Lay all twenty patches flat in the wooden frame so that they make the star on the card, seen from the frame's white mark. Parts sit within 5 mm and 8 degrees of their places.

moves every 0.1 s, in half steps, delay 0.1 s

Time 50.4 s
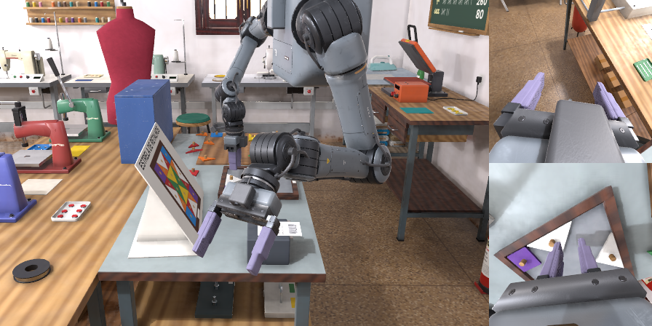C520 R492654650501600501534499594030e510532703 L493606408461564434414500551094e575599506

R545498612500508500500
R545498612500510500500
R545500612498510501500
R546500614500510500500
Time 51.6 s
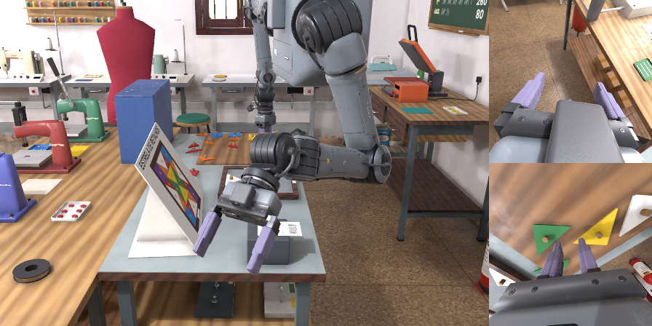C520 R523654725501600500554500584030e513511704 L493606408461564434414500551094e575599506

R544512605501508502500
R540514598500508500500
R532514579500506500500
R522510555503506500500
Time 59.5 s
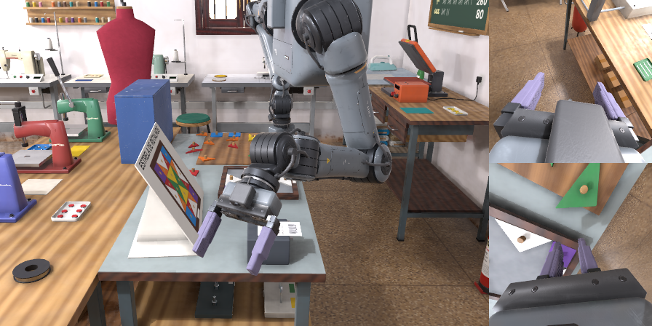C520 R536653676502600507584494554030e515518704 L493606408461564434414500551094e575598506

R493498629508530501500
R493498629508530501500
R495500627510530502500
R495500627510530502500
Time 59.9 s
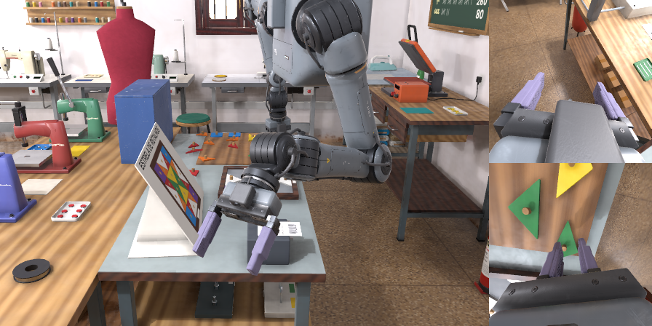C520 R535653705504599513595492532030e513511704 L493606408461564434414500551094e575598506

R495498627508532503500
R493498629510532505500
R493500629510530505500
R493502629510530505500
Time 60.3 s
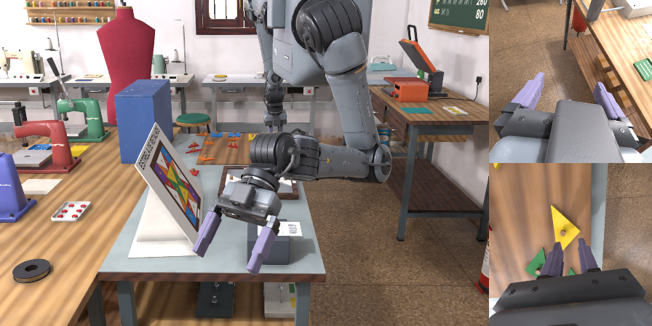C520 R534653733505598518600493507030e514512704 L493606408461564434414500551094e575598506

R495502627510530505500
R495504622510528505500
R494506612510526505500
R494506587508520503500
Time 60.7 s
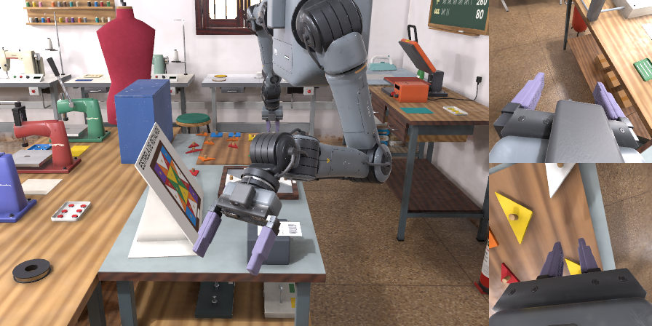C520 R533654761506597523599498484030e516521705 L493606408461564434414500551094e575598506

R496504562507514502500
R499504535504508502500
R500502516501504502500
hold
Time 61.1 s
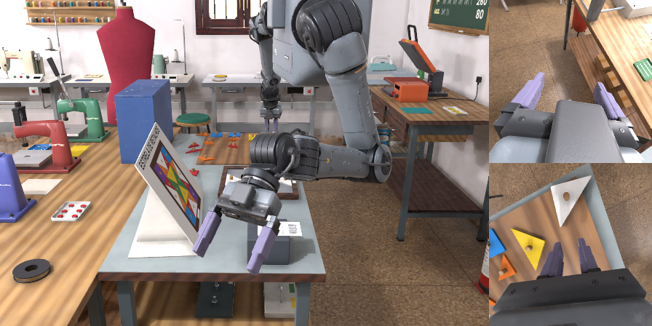C520 R532655773507596526597500474030e518530704 L493606408461564434414500551094e575598506

hold
hold
B502498500
B511493500
R497500503 B523486500
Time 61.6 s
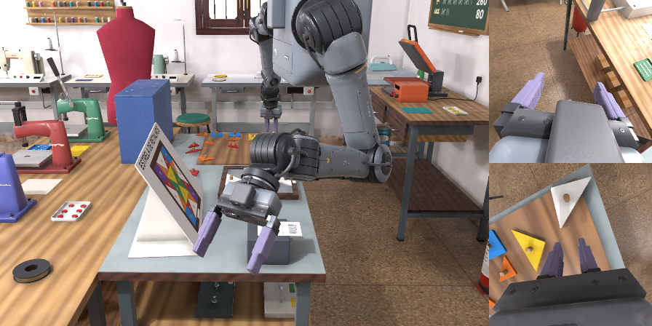C520 R532655774507596526597500474030e518531704 L493606408461564434414500551094e575598506

B535478500
B543473500
B548470500
B549469499
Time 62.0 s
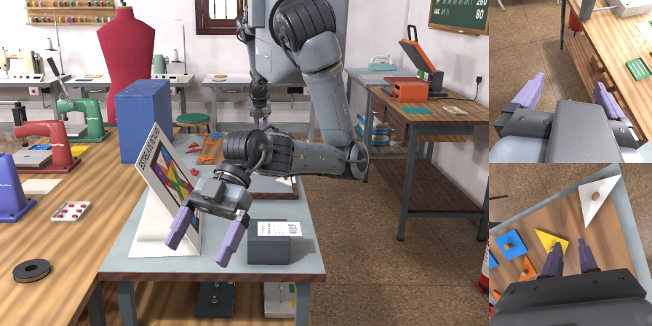C520 R517655780507596526597500474030e503531711 L478606415461564434414500551094e559598513

B547471499
B543474500
B535479500
B524485500
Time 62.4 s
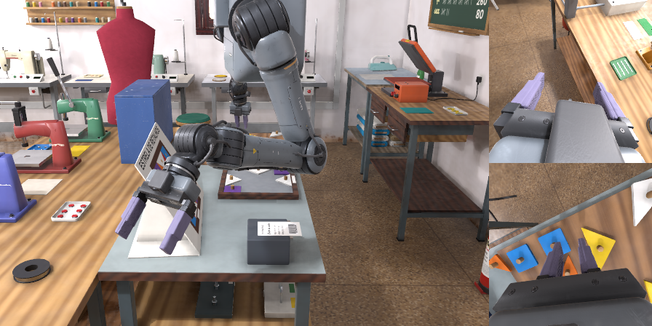C520 R493655790507596526597500474030e480531720 L454606425461564434414500551094e537598522

B511493500
hold
hold
hold
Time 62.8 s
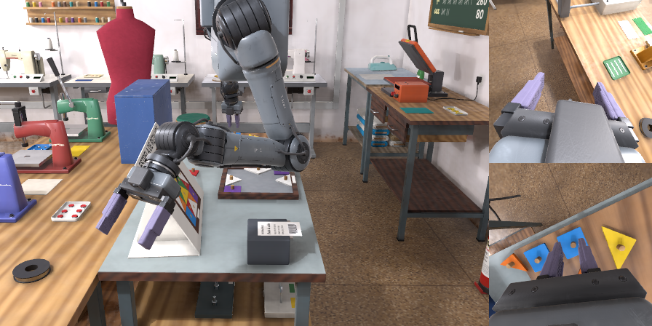C520 R486655793507596526597500474030e473531723 L447606428461564434414500551094e529598525

hold
hold
hold
R500508500
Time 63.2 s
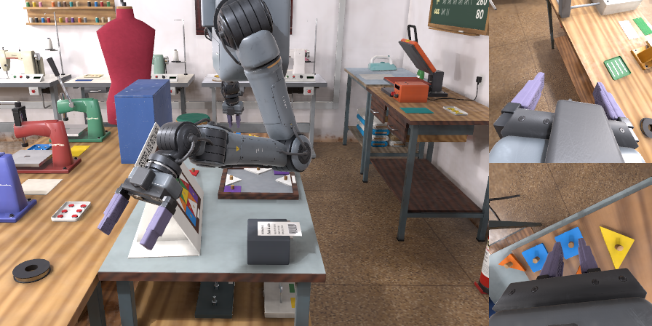C520 R487655793507596526597500474030e473531723 L448606427461564434414500551094e530598525

R500518500
R499526498
R500528500502500499500
R500526500
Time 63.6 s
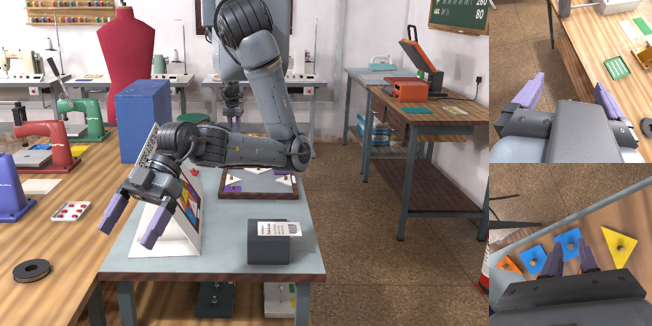C520 R487658793507596526597500474030e474535723 L447606427461564434414500551094e530598525

R500520500
R500510500
hold
hold
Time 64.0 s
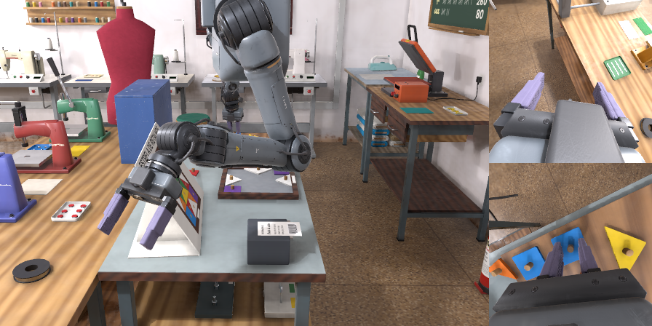C520 R487663793508596526597500474030e475540722 L447606427461564434414500551094e530598525

R500498500500500500470
R500500500
hold
hold
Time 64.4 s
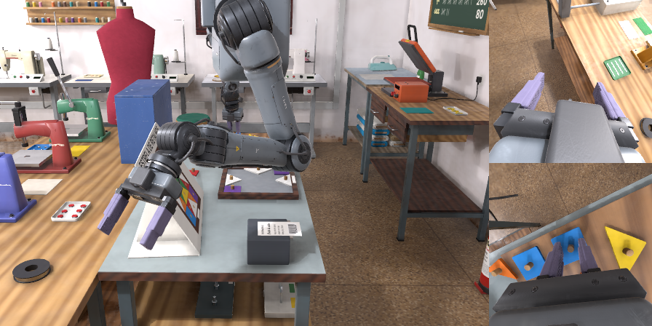C520 R487663793508596526597500474030e475539722 L447606427461564434414500551094e530598525

hold
hold
hold
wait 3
R500484500
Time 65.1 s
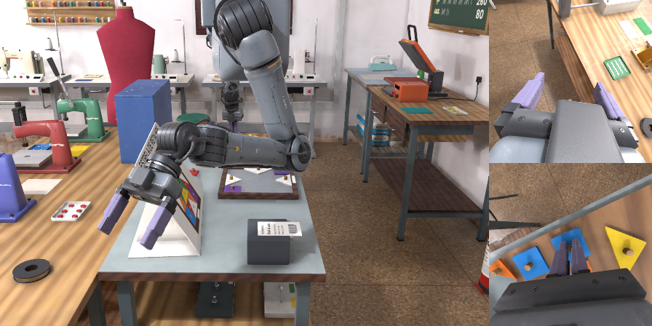C520 R487663793508596526597500474011e475540722 L447606427461564434414500551094e530598525

R502470499
R503460492500502500500
R509462474498508501500
R515470441497516503500
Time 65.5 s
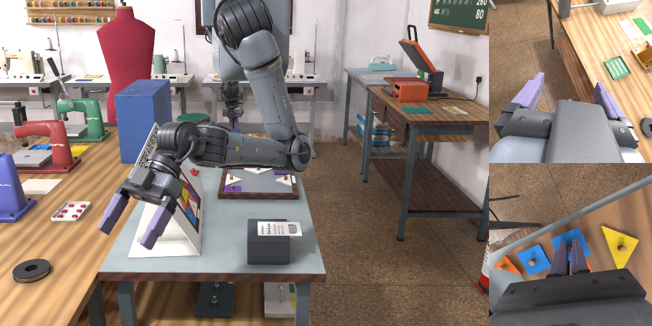C520 R487657792508596527596500473011e473532723 L447606427461564434414500551094e530598525

R524482412495522504500
R530490394495526504500
R532496384494528502500
R532500382496530501500
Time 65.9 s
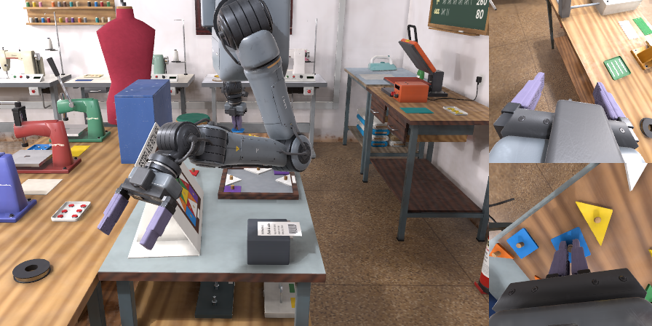C520 R493652771509597523590502456011e469516724 L447606427461564434414500551094e530598525

R533502383496530501500
R533502383496530501500
R533500383497530503500
R532500382497530503500
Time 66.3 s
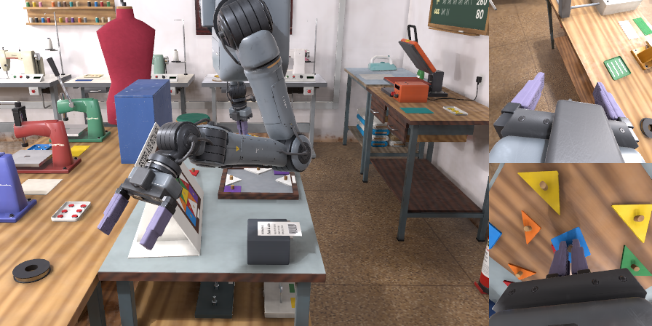C520 R499652748513598518579501439011e469512723 L447606427461564434414500551094e530598525

R533502383496530501500
R533502383497530500500
R533500383497530500500
R532500382497530500500
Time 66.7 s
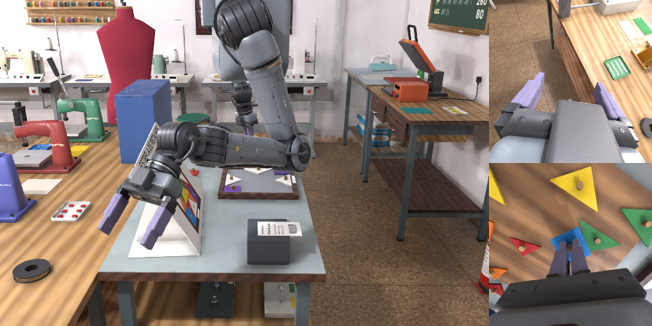C520 R506652721515598513562501422011e469513723 L447606427461564434414500551094e530598525

R533502383497530500500
R535502382497530500500
R535500382499530498500
R532500382499530498500
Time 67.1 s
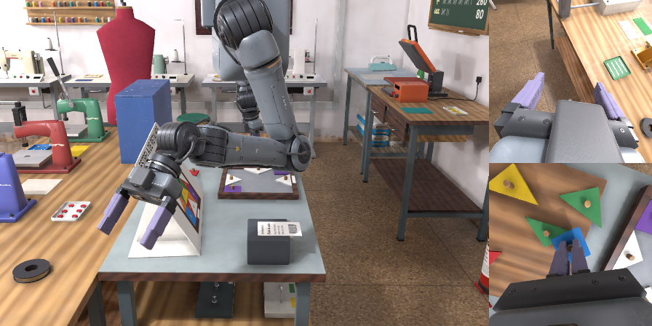C520 R514652695518598508542499409011e471521724 L447606427461564434414500551094e530598525

R532500382497530497500
R533500383499530496500
R533500383500530497500
R532500382500530497500e531592475
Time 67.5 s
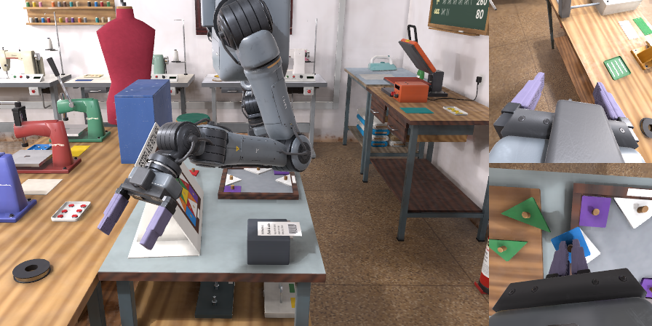C520 R521652668521598502520498402011e476536723 L447606427461564434414500551094e530598525

R532500382499530496500
R530504383500530497500
R534506385502530496500
R533506389500528494500
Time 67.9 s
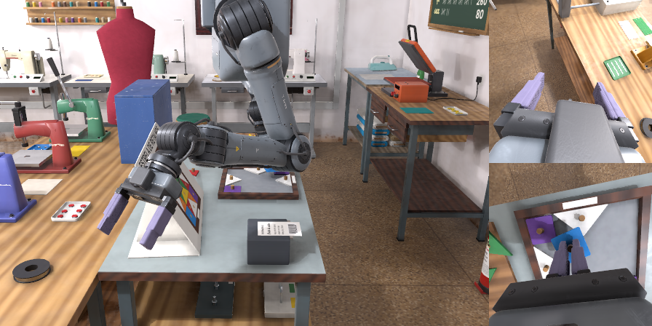C520 R528652642524597497496498400011e485557715 L447606427461564434414500551094e530598525

R527508397499526496500
R521508418500520497500e535562446
R517506440500514497500
R508504466502508499500
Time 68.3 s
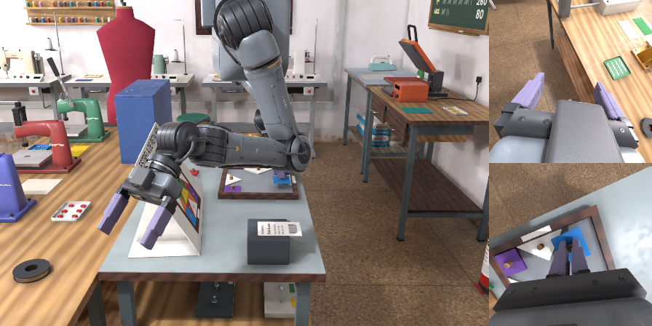C520 R534654620526596493477499403011e495574703 L447606427461564434414500551094e530598525

R504502489500504500500
hold
R500500500
hold
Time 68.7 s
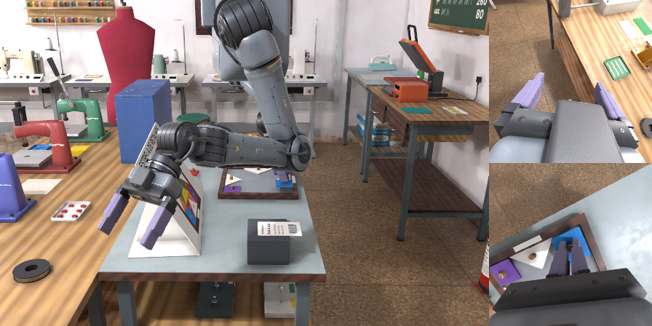C520 R535654615526596492473499404011e497577700 L447606427461564434414500551094e530598525

hold
R499510498
R499520498
R500524500
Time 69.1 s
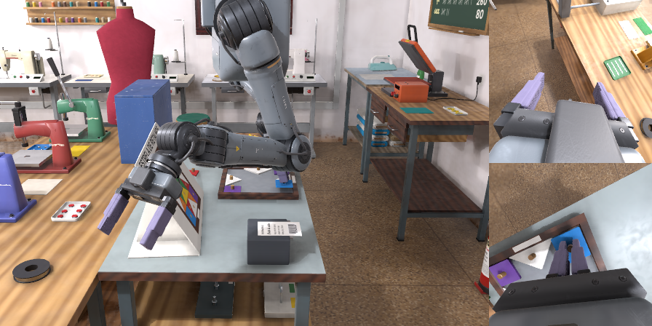C520 R535655615526596492473499404011e497577699 L447606427461564434414500551094e530598525

R500524500
R502518499
R503510497
R503504497
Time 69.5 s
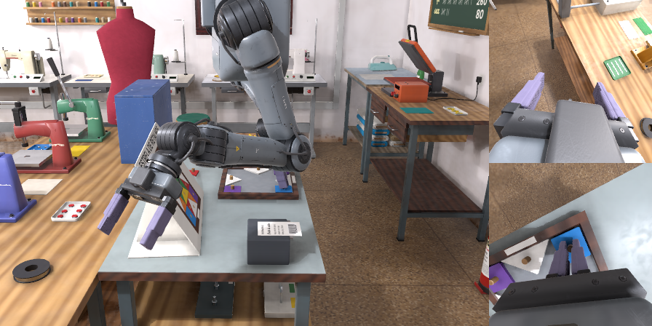C520 R535660615526596492473499404011e499576699 L447606427461564434414500551094e530598525

R500502500500500500519
hold
hold
hold
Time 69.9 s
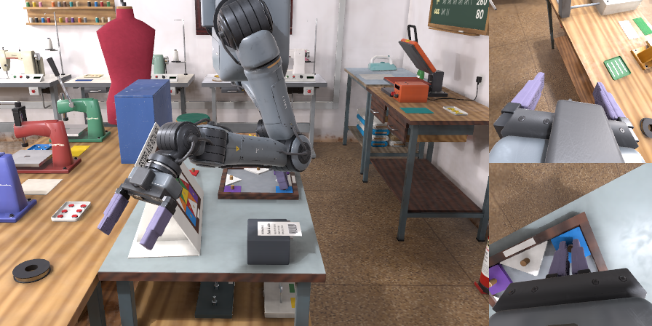C520 R535661614526596492473499404018e499576699 L447606427461564434414500551094e530598525

hold
hold
R500488500
R500476503500498500500
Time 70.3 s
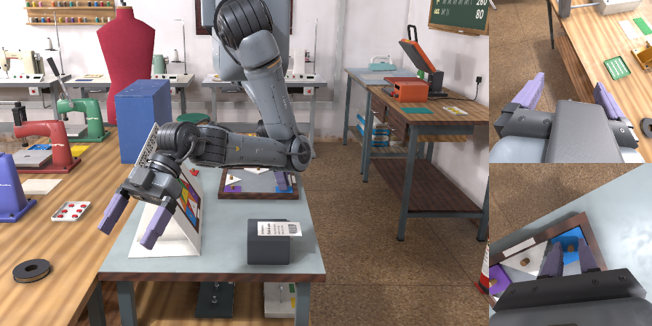C520 R535661614526596492473499404030e499576699 L447606427461564434414500551094e530598525

R496470511500496500500
R488472526498492501500
R475478559498482504500e459462541
R463486588497472505500e445438559
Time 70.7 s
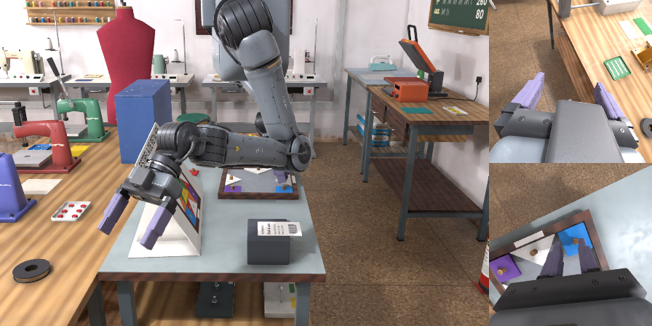C520 R534654619526596492478498402030e497574702 L448606427461564434414500551094e530598525

R455492606495468507500e440416566
R454496615495464507500
R454498617495462507500
R451500617497464508500
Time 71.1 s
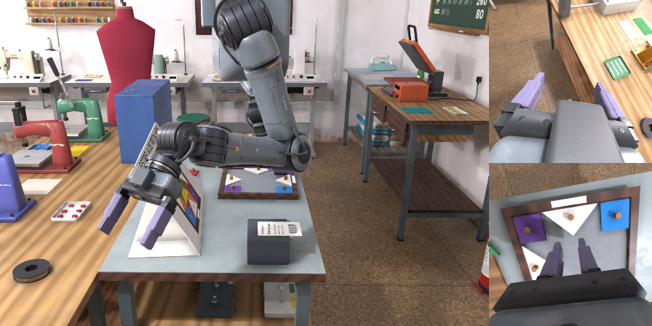C520 R522653646522598496508494401030e481551718 L447606427461564434414500551094e530598525

R453500619498464507500
R453502619497462505500
R451502617497462505500
R451500617498464507500
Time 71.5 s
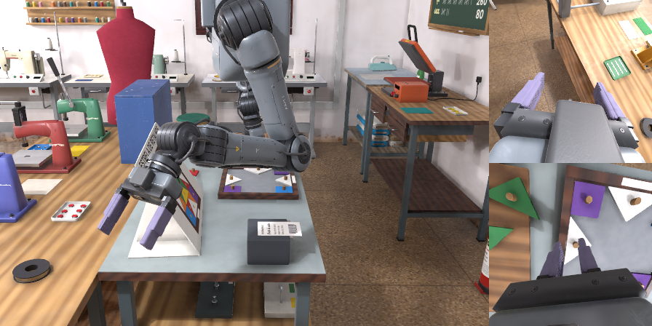C520 R513653670518598499533493406030e475535723 L447606427461564434414500551094e530598525

R454500617500464506500
R453500619498462504500
R451500617498462504500
R451500617501464504500
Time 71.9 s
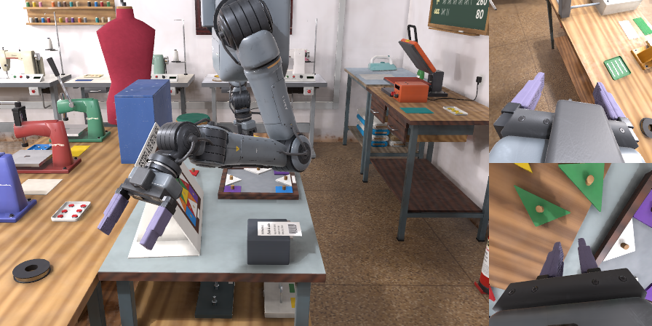C520 R502653696514599502559494420030e470518724 L447606427461564434414500551094e530598525

R451500617501464504500
R451500617501462504500
R451500617501462504500
R451500617503462503500
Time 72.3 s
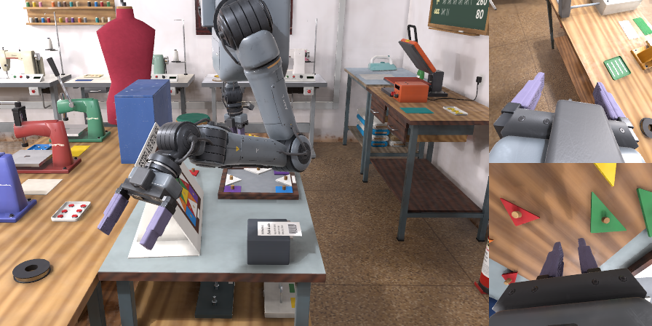C520 R492653723509599506580496440030e468510723 L447606427461564434414500551094e530598525

R451500617503462503500
R451500617503464503500
R454500617501464502500
R453500616504462502500
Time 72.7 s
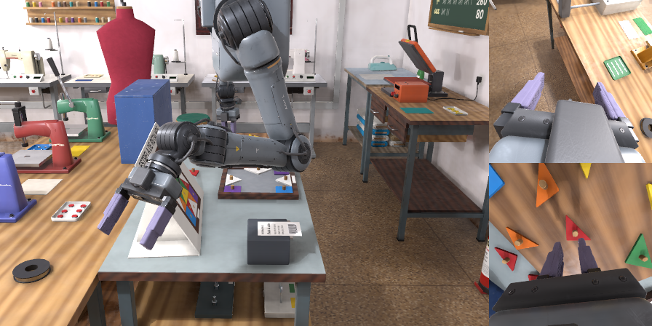C520 R481653749505599509594498466030e468510723 L447606427461564434414500551094e530598525

R451502617504462502500
R453508616504462502500
R456512613506464500500
R458514604506468500500
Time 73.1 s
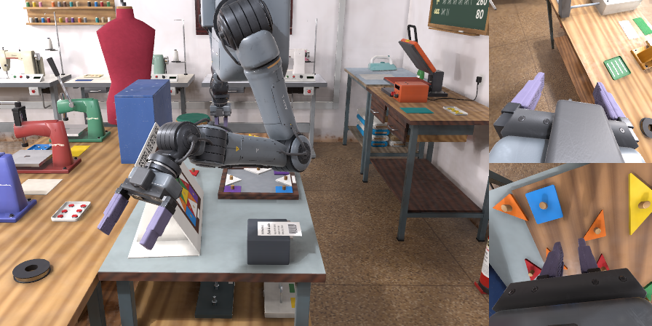C520 R471654775501599512600500495030e469519724 L447606427461564434414500551094e530598525

R465514581504474502500
R476512558504482502500
R488508535503490500500
R495504515503496500500
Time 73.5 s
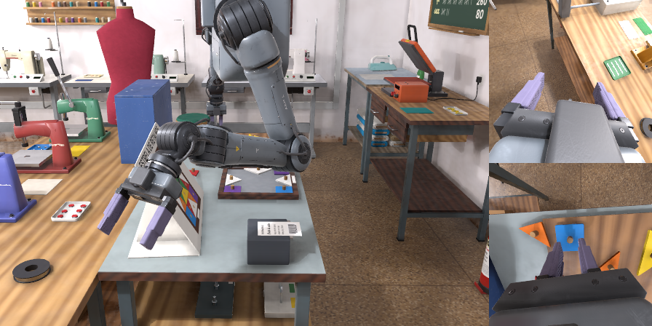C520 R464657792498599514599500512030e472535722 L447606427461564434414500551094e530598525

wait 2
R500500500
hold
R500502500
R500510500
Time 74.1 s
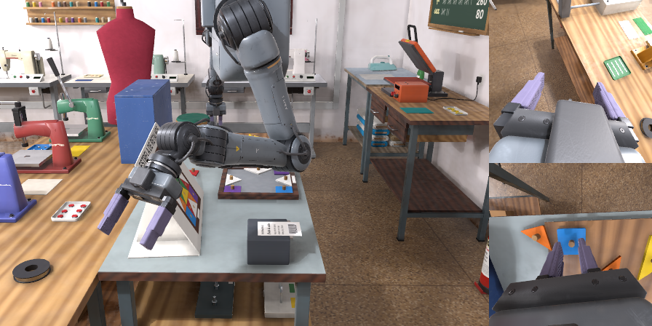C520 R463657793498599515599500513030e472538722 L447606427461564434414500551094e530598525

R502520499
R502526499
R500524500
R500514500
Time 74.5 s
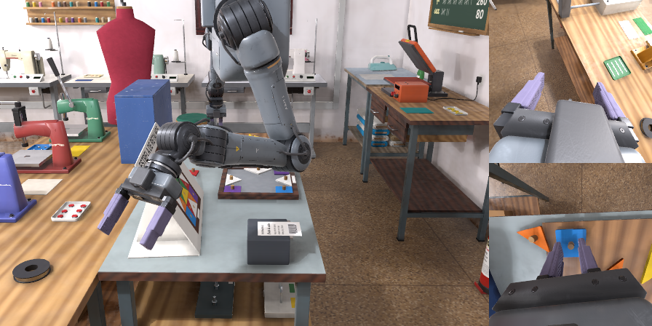C520 R464661793498599515599500513030e472543720 L447606427461564434414500551094e530598525

hold
hold
R498500501500500500470
R500502500
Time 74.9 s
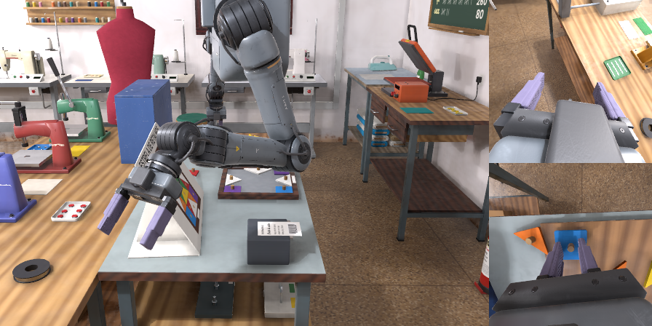C520 R464663793498599515599500513030e473545720 L447606427461564434414500551094e530598525

hold
hold
hold
hold
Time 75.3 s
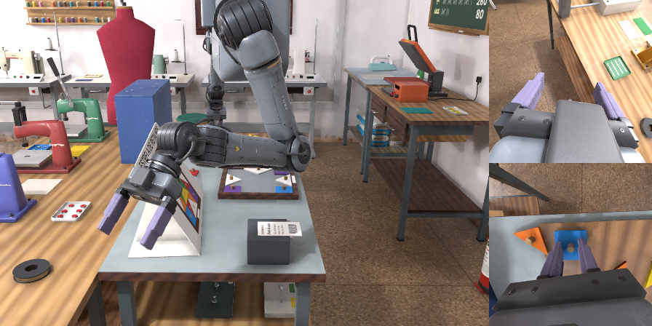C520 R464663793498599515599500513023e473546719 L447606427461564434414500551094e530598525

hold
hold
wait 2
R500486500
R500470497
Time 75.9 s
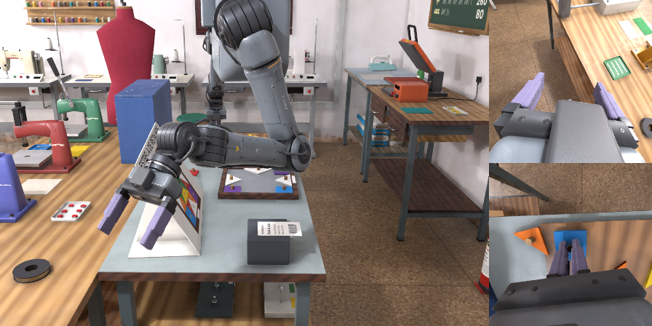C520 R464663793498599515599500513011e473546719 L447606427461564434414500551094e530598525

R502458490
R506460473
R512470438
R519482406
